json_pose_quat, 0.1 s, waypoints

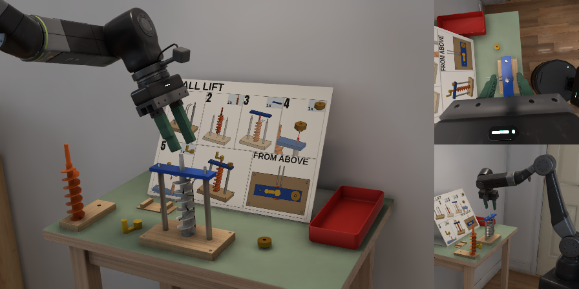R 606 15 218, 12 -39 -91, -96 -26 -1, 44. Camera -67 -748 531, 68 67 -31, 69 -72 -5
{"arm": {"position": [0.606, 0.015, 0.218], "rotation": [0.124, 0.777, -0.594, 0.170], "gripper": 0.044}}

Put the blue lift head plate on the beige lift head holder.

{"arm": {"position": [0.606, 0.015, 0.217], "rotation": [0.123, 0.780, -0.590, 0.167]}}
